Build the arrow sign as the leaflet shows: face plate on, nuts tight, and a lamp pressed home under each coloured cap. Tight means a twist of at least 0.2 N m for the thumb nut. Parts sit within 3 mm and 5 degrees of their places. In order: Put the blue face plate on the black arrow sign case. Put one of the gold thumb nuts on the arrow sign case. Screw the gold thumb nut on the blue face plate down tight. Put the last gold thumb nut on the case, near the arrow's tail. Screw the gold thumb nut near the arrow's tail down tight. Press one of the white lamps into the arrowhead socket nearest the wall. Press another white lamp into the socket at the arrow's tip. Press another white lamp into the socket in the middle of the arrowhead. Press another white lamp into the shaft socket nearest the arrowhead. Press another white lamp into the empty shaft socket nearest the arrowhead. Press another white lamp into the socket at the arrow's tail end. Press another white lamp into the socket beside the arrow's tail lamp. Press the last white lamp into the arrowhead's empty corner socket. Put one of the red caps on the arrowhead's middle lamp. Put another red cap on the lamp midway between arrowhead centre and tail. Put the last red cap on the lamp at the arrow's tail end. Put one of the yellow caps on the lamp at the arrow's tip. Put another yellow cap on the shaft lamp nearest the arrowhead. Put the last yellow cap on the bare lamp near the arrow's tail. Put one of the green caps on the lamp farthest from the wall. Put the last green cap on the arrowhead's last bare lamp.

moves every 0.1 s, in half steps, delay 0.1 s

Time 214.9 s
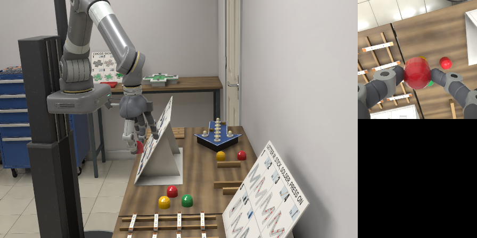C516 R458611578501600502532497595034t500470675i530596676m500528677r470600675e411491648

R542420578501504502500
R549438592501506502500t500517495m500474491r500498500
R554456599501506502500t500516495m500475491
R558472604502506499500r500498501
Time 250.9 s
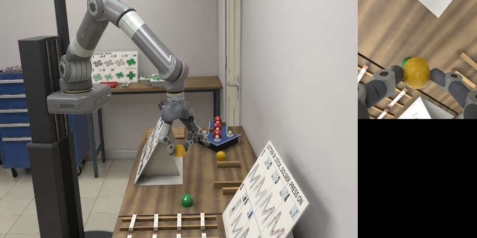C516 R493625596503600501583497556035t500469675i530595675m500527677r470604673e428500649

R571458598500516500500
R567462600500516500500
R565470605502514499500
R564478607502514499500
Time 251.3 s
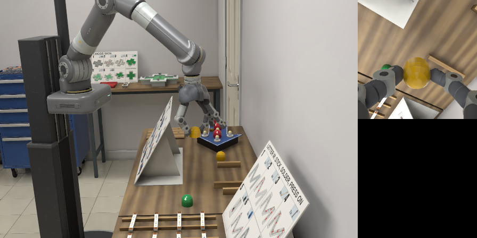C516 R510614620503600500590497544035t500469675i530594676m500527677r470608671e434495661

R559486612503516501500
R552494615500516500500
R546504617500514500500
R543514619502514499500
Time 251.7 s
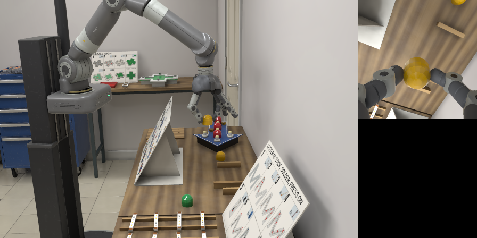C516 R523610644503600501594497533035t500469675i530594676m500527677r470608671e439494672

R538524619502514499500
R529534618500514500500
R523542619500514500500
R520546616499514498500
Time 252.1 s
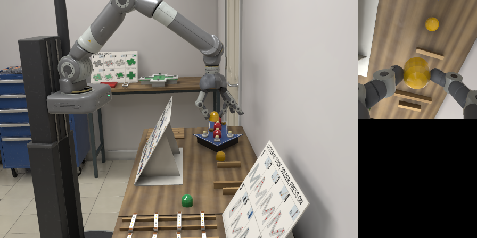C516 R532615670502600501597497522035t500469675i530594676m500527677r470608671e446496683

R519548614501514497500
R519550614502512499500
R518552612500510500500
R516560602499508498500
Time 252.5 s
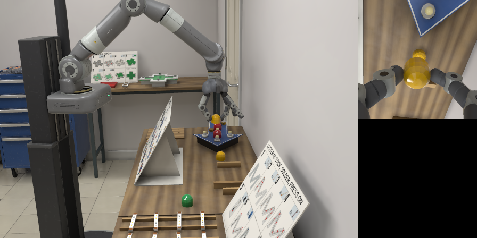C516 R536626696503600500599497512035t500469675i530594676m500527677r470608671e453501695

R511570585501506497500
R508570558502504499500
R506562528
R502542510
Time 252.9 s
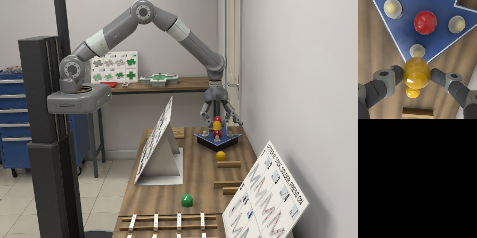C516 R539641715502600500600498506035t500469675i530594676m500527677r470608671e460510705

R501518502501500497500
hold
hold
hold
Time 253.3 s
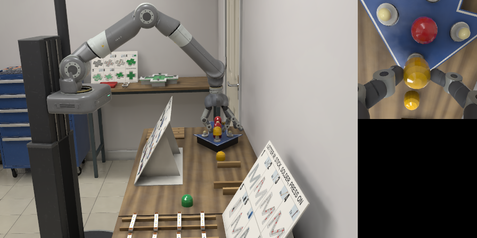C516 R539646716503600500600497506035t500469675i530594676m500527677r470608671e463513706

R499514498
R497528499
R499532498
R500528500
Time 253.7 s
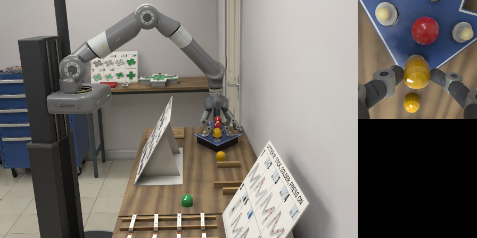C516 R539648716503600500600497506035t500469675i530594676m500527677r470608671e464514706

R500522500
R498520501
R500518500
R500518500
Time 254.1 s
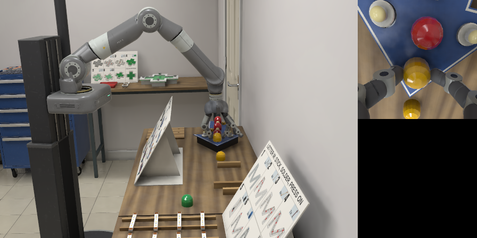C516 R539655716503600500600497506035t500469675i530594676m500527677r470608671e466518706

hold
hold
hold
R499504498
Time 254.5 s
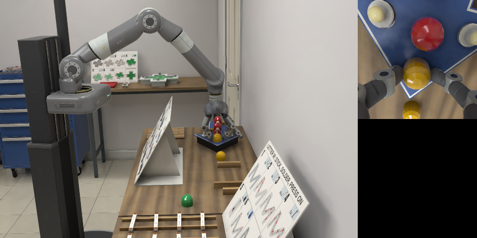C516 R539655716503600500600496506035t500469675i530594676m500527677r470608671e466518706

R499494498
R500494500
R500494500
hold
hold
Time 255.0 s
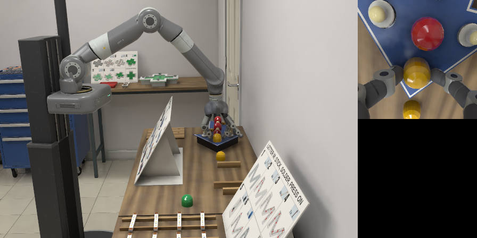C516 R539655716503600500600497506035t500469676i530594676m500527678r470608671e466518706

Rt500509497m500485495
Rt500501500m500500501
Rt500499500m500501500
Rt500498500m500503500
Rt500497499m500503499
R499496498t500494500i500509496m500507500r500505497
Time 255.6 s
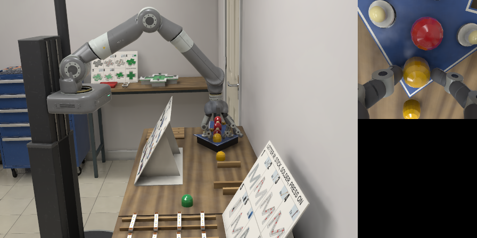C516 R539654716503600500600497506040t500466676i530594676m500530678r470608671e465517706

R499476498t500494500i500519490r500511492
R498454496t500496500i500518490
R500440474i500516490r500507495
R500440445i500513491r500505495
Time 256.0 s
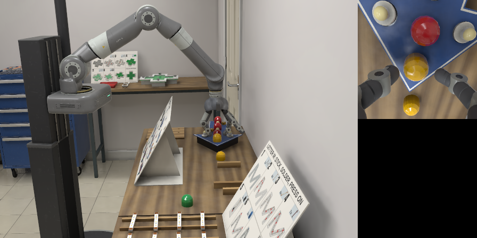C516 R539649716504600500600496506052t500461676i530610668m500536678r470615665e463514705

R503462411i500510492r500506495
R502492390i500506495r500507494
R502520390i500503497
R502538403
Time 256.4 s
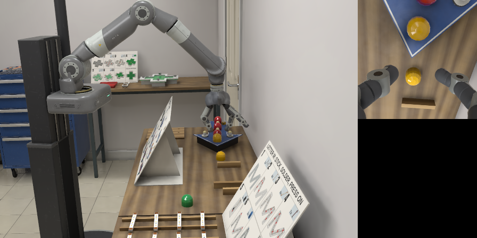C516 R539641701504600500600496506053t500460676i530622659m500536678r470622660e460509696

R502546438i500501499
R501544471
R499528494
hold
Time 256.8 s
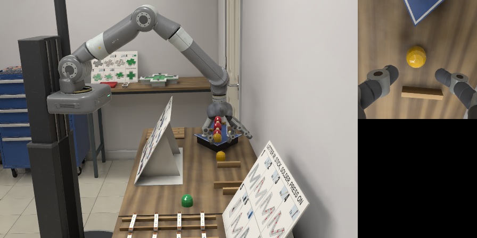C516 R540650684503600501600497506053t500460676i530625657m500536678r470625657e463516688

R500500500
hold
R500504500
R500520500
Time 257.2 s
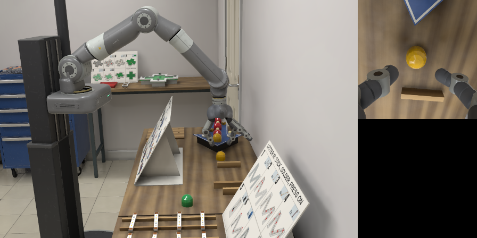C516 R540651684503600500600497506053t500460676i530625657m500536678r470624657e464516688

R500538500
R500552500
R500554500
R500546500
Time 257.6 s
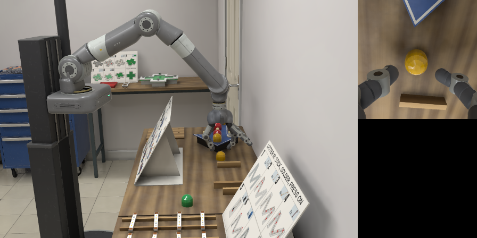C516 R540659684503600500600497506053t500460676i530625657m500536678r470624657e466521688

R500532500
R500516500
R500504500
hold
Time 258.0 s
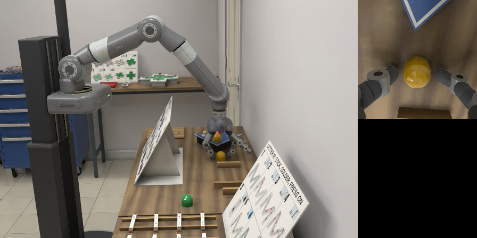C516 R540666683503600500600497506053t500460676i530625657m500536678r470624657e469526688

hold
Rt500504500m500496500
Rt500512500m500489500
Rt500504500i500498501m500493499r500499500
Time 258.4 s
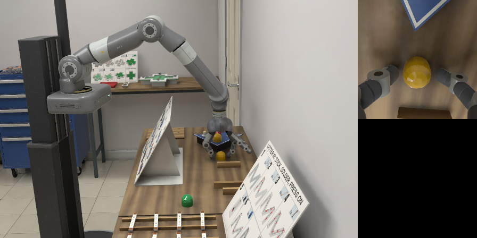C516 R540666684503600500600497506050t500462676i530625657m500535678r470624657e469526688

Rt500502500i500499500m500498500r500500499
Rt500503499m500494498r500500499
Rt500511497i500498502m500483495r500500499
Rt500518495i500496504m500473491r500498502
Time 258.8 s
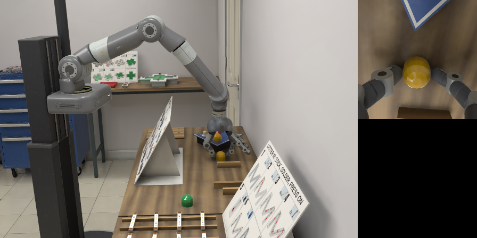C516 R540666684503600500600497506039t500467676i530623657m500529678r470619662e469526688

Rt500520494i500493505m500472490r500495504
R500496500i500492506r500494504
R500478500i500492506r500494504
R498456501i500492505r500494504
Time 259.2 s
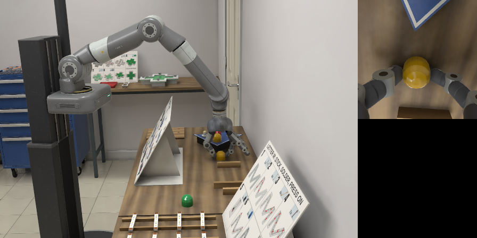C516 R540665684503600500600497506036t500468675i530616663m500527677r470612667e469526688

R500434509i500492505r500492505
R501424522i500492505r500492505
R503426547
R503438568i500494504r500496502
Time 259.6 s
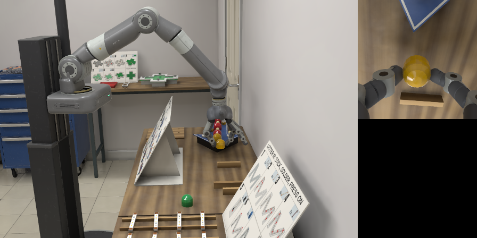C516 R540653686504600500600496506035t500468675i530607669m500527677r470605672e464517689

R503456588499500503500i500494504
R504470599i500493504r500497501
R506484609i500493504r500497501
R504494614i500494503r500497501
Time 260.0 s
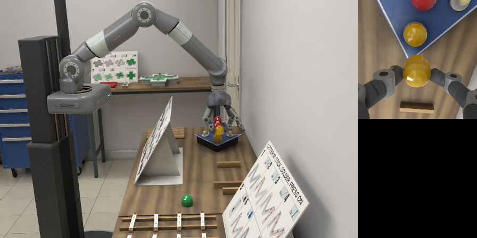C516 R541642707503600500600497506035t500469675i530599674m500526677r470600674e461511700

R504500616r500496502
R506500615
R505504611
R504508599
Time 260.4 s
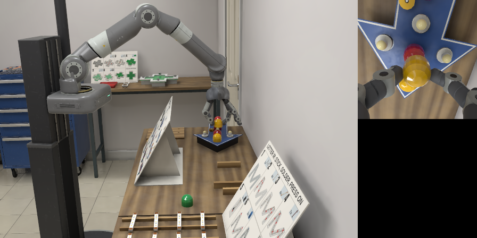C516 R542642729503600500600497506035t500469675i530595676m500526677r470596676e462513713

R503520568
R502528536
R500522511
hold
